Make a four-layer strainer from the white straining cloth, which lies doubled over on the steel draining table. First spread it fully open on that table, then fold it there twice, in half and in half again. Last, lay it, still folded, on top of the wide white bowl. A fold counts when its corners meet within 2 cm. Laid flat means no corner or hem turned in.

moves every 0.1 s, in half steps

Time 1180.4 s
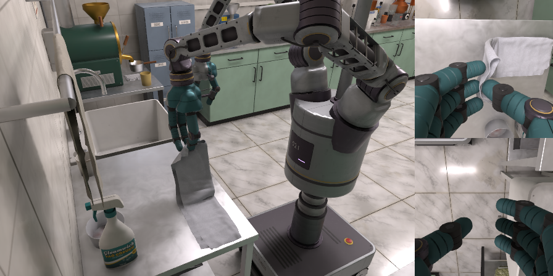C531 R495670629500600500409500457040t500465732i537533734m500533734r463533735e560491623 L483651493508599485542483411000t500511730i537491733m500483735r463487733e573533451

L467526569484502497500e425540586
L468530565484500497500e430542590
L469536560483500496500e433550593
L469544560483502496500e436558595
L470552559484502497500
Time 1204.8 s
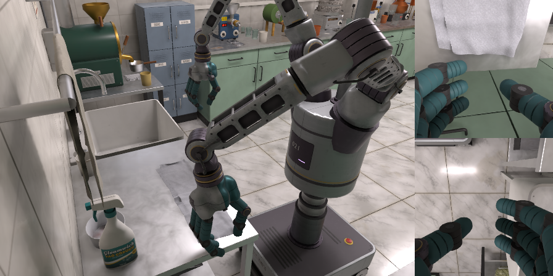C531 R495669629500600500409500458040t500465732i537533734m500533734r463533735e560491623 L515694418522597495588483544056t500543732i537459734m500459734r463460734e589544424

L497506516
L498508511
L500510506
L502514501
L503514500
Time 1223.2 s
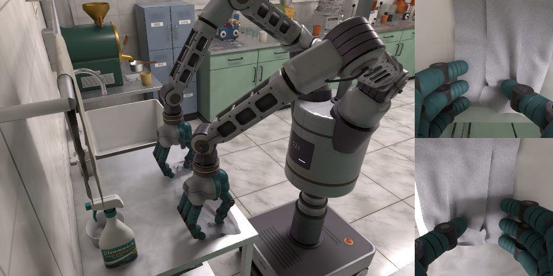C531 R466701523500600500409500460059t500454732i537541734m500541734r463541734e528526553 L501701440501600500590499544059t500546732i537460734m500459734r463459734e586544426

Rm500511501r500510501 Li500488501m500489501
Rt500494500i500508501r500507501 L504510501i500491501m500492501r500492500
Rt500502499i500501500m500501500r500501500 Lt500499499i500499500m500499500r500499500
Rt500509499i500496500m500495500r500496500 Lt500492499i500504500m500504500r500505500
Rt500513498i500493499m500493499r500493499 Lt500488498i500507499m500507499r500508499
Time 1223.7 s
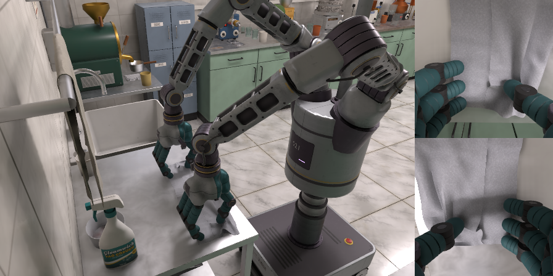C531 R466701522500600500409500460063t500452731i537544734m500544734r463544734e528526553 L501701440500600500590500544064t500548731i537455734m500455734r463456734e587543426

Li500506500
Rt500508499i500495500m500495500r500495500 Lt500493499i500505500r500505500
Ri500496500r500497500 Lt500495499i500504500m500503500r500504500
Rt500501501i500498501r500498501 Lt500498501i500502501m500502501
Ri500499501m500499501 Lt500501501r500501501
Rt500498501
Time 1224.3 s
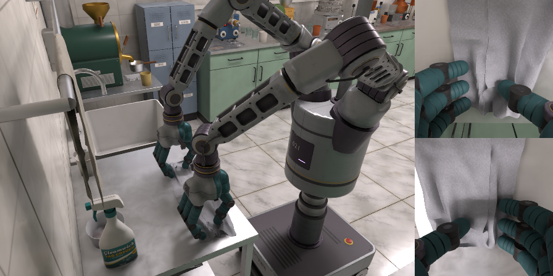C531 R466701522500600500409500460048t500461731i537538734m500537734r463538734e528526553 L501702440501600500590499544049t500539730i537462733m500462733r463464733e587544426

Ri500499501m500499501r500499501
R505506504504500493500 L504508501504500493500t500502501
R503502503507502482500 L504504501507500482500t500502501m500500501
R499498502512502474500 L502500501511500475500t500502501
R496498502512500471500t500495501i500506501m500507501r500506501 L497498500514500472500
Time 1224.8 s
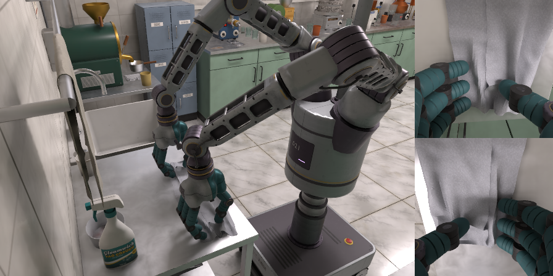C531 R466700522512599505409513461048t500460731i537536734m500536734r463536734e526530552 L501700440511599505589488543050t500541731i537463734m500463734r463464734e584548426

R497498500511498475500i500507501r500507501 L497500500513500476500i500499501m500499501
R497500500507500485500i500508501m500508501r500508501 L499502502507500485500t500502500i500498501m500497501r500498501
R497504500504500493500t500501500i500504501m500505501r500505501 L500504500502500491500i500497501r500496501
R497506500502500494500 Li500496501m500496501r500495501
R494506500502500494500t500504500i500499501m500498501r500498501 L500506500501500496500t500499500i500497501m500497501r500496501
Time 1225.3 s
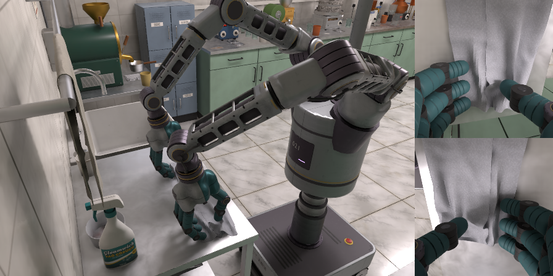C531 R465699522521597509411523461054t500457732i537539734m500540734r463540734e522538550 L500700440520597510588478543052t500543732i537463734m500463734r463463734e579556427

R494508500502500494500t500503499i500499500m500499500r500499500 L498506499t500499500m500497501r500496501
R494508500502500494500t500501500 L498506499501500496500t500500501i500498501m500498501r500498501
R496506502502500494500i500501500m500501500r500501500 L500506500501500496500t500497499i500500501m500500501r500501500
R496506502502500494500t500503500i500500501m500500501r500500501 L500506500t500497500r500500501
R494506500502500494500t500501500i500502501m500502501r500502501 L500506500501500496500t500497499
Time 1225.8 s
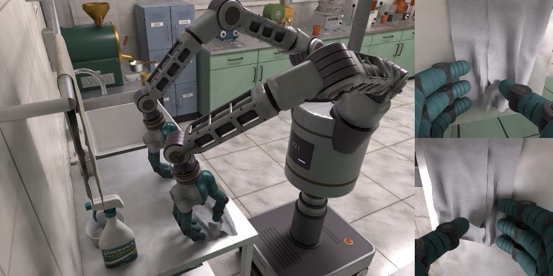C531 R464699521525596511412528461046t500460732i537535733m500535733r463535733e520543549 L499700439522597511587476542047t500540731i537465734m500465734r463465734e577558427

R496506499502500494500t500505500i500498501m500498501r500498501 L500506500t500500501i500499501m500499501r500499501
R496506499502500494500t500505500i500498501m500498501r500498501 L500506500501500496500t500499500r500499501
R496506499504500493500i500498501m500498501 L500506500503500497500t500496499i500500501m500500501r500501500
R497504500504500493500t500505500i500498501m500498501r500498501 L500506500503500497500t500497500i500499501m500499501r500499501
R499504502t500504500i500498501m500498501r500498501 Lt500497500i500499501m500500501r500500501
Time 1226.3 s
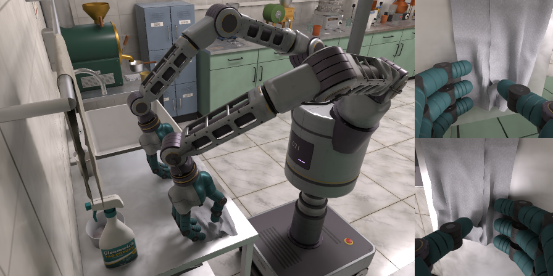C531 R462699520530594513414533462035t500466732i537529733m500529733r463529733e517549548 L498700439524596512587473542041t500538731i537468733m500468733r463468734e576560428

R503506503498500506500t500501500i500502501m500502501r500503501 L506508502497500503500t500501501m500498501r500498501
R507508504494500513500t500503500i500501501m500501501r500501501 L507510504492500512500t500500501i500497501m500497501r500497501
R510506506491500519500t500501500i500502501m500502501 L512512505489500522500m500495501r500495501
R510508506491500519500 L513514506489500525500i500495502m500494502e534462485
R509508505491500519500t500505499i500500501m500500501r500500501 Li500493503r500494502
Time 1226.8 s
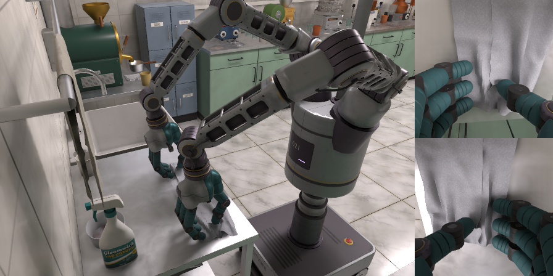C531 R463700521517598507410518460031t500469732i537527733m500527733r463527733e521539550 L499701439509600504590491544041t500538732i537468733m500468733r463467734e582550426

R509510505491500519500t500508498i500498500m500498500r500498500 L504510501498500506500m500494503r500494502
R507512504491500519500t500509497i500497500m500497500r500497500 L502512501498500506500i500493502m500494502
R509510505493500518500t500506498r500499500 L506512502496500507500t500502500i500490502m500491502r500492502
R512508505t500499500i500502501m500502501r500502501 L510512504i500490502m500490502
R510506506499500502500t500492502i500507502m500507502r500507502 L510512504500500500500t500504500i500489502m500489502r500491502
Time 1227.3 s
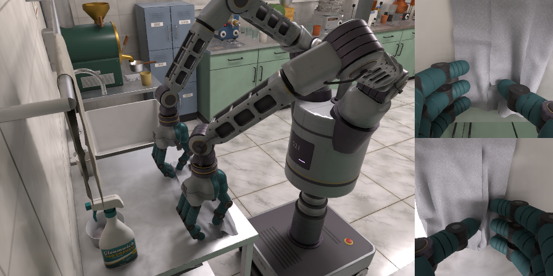C531 R463701521502600501408502460020t500476729i537524733m500524733r463525733e526529552 L500701439502600501590498544048t500539732i537462734m500462735r463462735e586545426

R507506504t500488503i500509502m500509502r500509502 L507512504t500504500i500490502m500490502r500491501
R509506505t500491502 L507512504t500504500i500490502m500490502r500491501
R509506505501500498500t500489502i500511502m500511502r500511502 L510512504t500506499i500490501m500490501r500491500
R507508504t500492501i500510502m500510502 L510512504i500490501m500491501r500493500
R507508504t500489501i500513502m500513502r500513502 L509512502t500505500i500490501m500490501r500492500
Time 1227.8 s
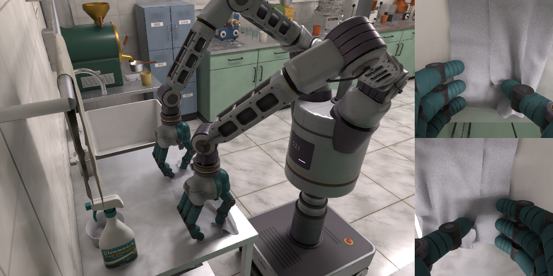C531 R465701522502600501408502460043t500462732i537533734m500533734r463534734e527528553 L501701440501600501590499544063t500545732i537454735m500454735r463453735e587544426

R507508504 L507512504t500504500i500490500m500490500r500493500
Rt500490500i500513501m500513501r500513501 L507512504501500496500t500504500i500491500m500490500r500494500
R507510504i500512501m500512501r500511501 L507512504t500506500i500490500m500489500r500493500
R509510505501500498500t500493500i500512501m500512501r500511501 L507510504i500492501
R509510505i500512501m500512501r500511501 L509510502t500508500i500491501m500492501r500493500
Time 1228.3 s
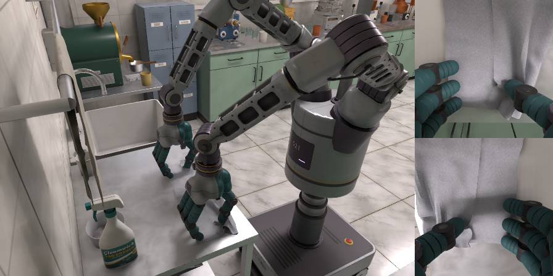C531 R467701523500600500408500460067t500451732i537546734m500546734r463546734e528526553 L502701441501600500590499544078t500551732i537445734m500444734r463446734e587543426

R506510505t500499500 L509510502t500507500i500493501
R506510505t500496500i500511501m500510501r500510501 L509510502t500509500i500492501m500493501r500494501
R506510505 L509510505501498496500t500508500
R508510507t500493499i500509500m500509500r500509500 L509510505t500509500i500492501m500493501r500495501
R509510505501500496500r500506500 L510510504t500505501i500494501
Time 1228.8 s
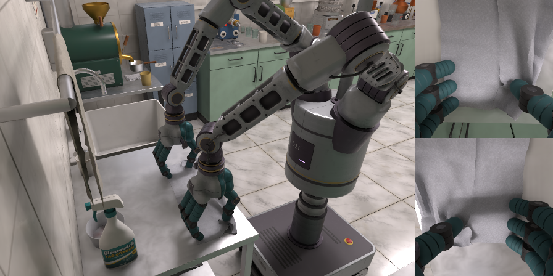C531 R468701523500600500408500460080t500447732i537555734m500555734r463555734e529525553 L504701442500600500590500544095t500562731i537439735m500438735r463439735e588541427

R508510507t500492499i500507500m500508500r500507500 L509510502t500505500i500493500m500494500r500495500
R506508505t500496500i500507500m500507500r500507500 L509510502
R507508504r500505501 L509510502t500502500
R507508504t500499501i500497501m500497501r500497501 L509510502i500499500m500499500r500499500
R505506504504500493500t500503501i500497501m500498501r500498501 L509508502504500493500i500502500m500502500r500501500
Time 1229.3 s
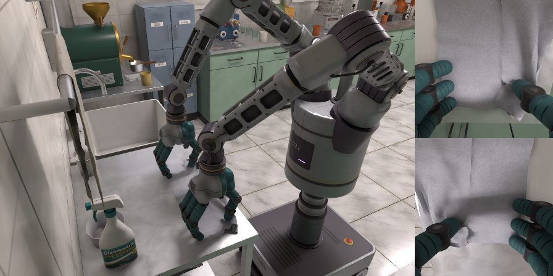C531 R469701524500600500408500460089t500442731i537559734m500559734r463559734e529524554 L505701442500600500590500544102t500565732i537435734m500434734r463435734e588540427

R502500504509500481500t500507499i500495500m500495500r500496500 L504504501509500484500t500500501i500500501m500500501r500500501
R500492503511500472500t500510499i500495500m500495500r500495500 L501494498511500478500t500496500i500502500m500502500r500502500
R497482500511500472500i500495500m500495500r500495500 L498484499511500475500t500493499i500503500m500504500r500504500
R500466500509500481500t500508499i500494500m500494500r500494500 L502468501509500481500t500489499i500505500m500506500r500506500
R503446503501500498500t500499501i500499500m500499500r500499500 L505446504501498496500t500499500i500501500m500501500r500501500
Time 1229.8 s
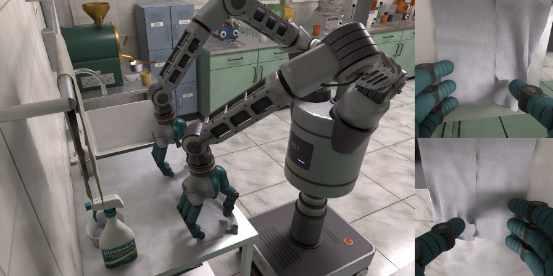C531 R468696523516598507410517461071t500453731i537552734m500552734r463552734e526530553 L505697442514599507589485543090t500557731i537438734m500439734r463439734e585546426

R507430504494500513500t500503501i500495500m500495500r500495500 L509430505495498509500t500497500i500505500m500505500r500505500e530452502
R513426506491500519500t500508501i500491500m500491500r500491500 L512428508491500516500t500493500i500510500m500509500r500509500
R509442505493500518500t500511500i500489500m500489500r500489500 L509444505493500515500t500489500i500512500m500512500r500512500
R503472503496500510500t500511500i500489500m500489500r500488500 L502472501496500507500t500489500i500512500m500512500r500512500
Rt500504500i500489500m500489500r500489500 Lt500489500i500512500m500512500r500512500
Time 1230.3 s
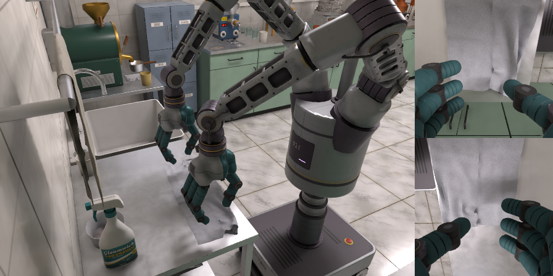C531 R470683524502600501408502460050t500463731i537540734m500540734r463540734e536514559 L506684442502600501590497544068t500548732i537451734m500451734r463452735e594531428

Rt500504500i500490500m500490500r500490500 L497502500501500498500t500489500i500512500m500512500r500512500
Rt500503500i500499500m500499500r500499500 Lt500489500i500512500m500512500r500512500
Rt500500501i500500501m500500501r500500501 Lt500496500i500511500m500511500r500511500
Rt500499500i500500501m500500501r500500501 Lt500496500i500505500m500505500r500505500
R503496503t500503499i500497499m500497499r500497499 Lt500497500i500504500m500504500r500504500
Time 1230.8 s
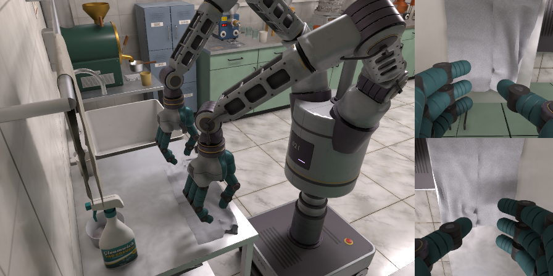C531 R470683524503600502408503460043t500464732i537535735m500535735r463535735e536515558 L506684442503600501590497544043t500537731i537466734m500466734r463467735e594532428

R502496501t500501500i500496500m500496500r500497500e498508493 L504496501t500496500i500501500m500501500r500501500
R504494501t500503499i500498499m500498499r500498499e499506492 Lt500500501
Rt500499500i500500501e498506493 L506496502t500499500r500501500
Rt500499501i500499500m500499500r500499500 L503496503t500496499i500503500m500503500r500503500
Rt500499501 Lt500499500i500500501m500500501r500501500
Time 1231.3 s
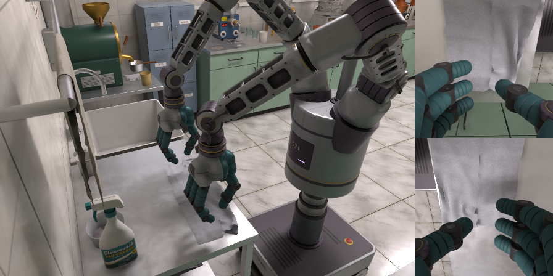C531 R470683524503600502408503460039t500465732i537532735m500532734r463532734e536514558 L506684442503600501590497544037t500534731i537468734m500468734r463469735e595531428

Ri500499500 Li500501500m500501500
R499498502500506500500 L500498500500496500500r500499500
R492502503500518500500 L495502493499484502500r500499500
R486506504499530502500 L491506486499472502500
R483508504499536502500 L488508484499468502500
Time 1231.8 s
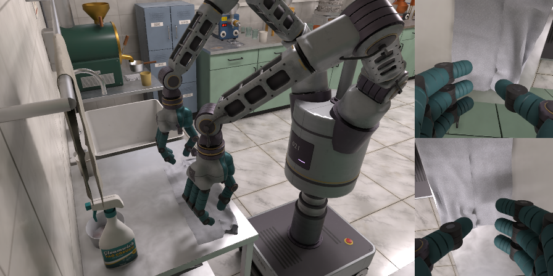C531 R468684524503600501403503475038t500465732i537532735m500532734r463532734e536515556 L505685440503600501582497556037t500534732i537468734m500468734r463468735e594532428

R483508504500536503500 L485506484499468502500
R483508504500536503500 L488506484499468502500
R486508504500536503500 L488506484499468502500
R486506504500536503500 L488506484497468503500
R485506503500534503500 L488506487497468503500e486514501
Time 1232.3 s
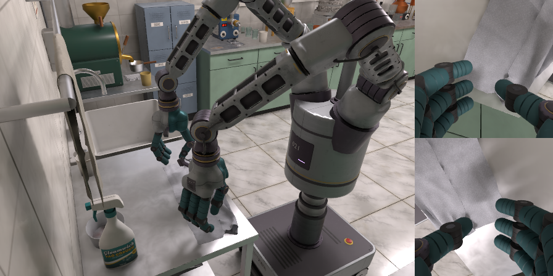C531 R463687525502600500400502509038t500465732i537532735m500532734r463532734e535519552 L501688436502600501562498579037t500534732i537468734m500468734r463468735e590534430

R485506503500534503500 L489506485497468503500
R483508504500536503500 L489506482497468503500
R483508504499536504500 L488508484497470503500
R486506504499530504500 L489504488499474502500
R495502503 L495500493499486502500
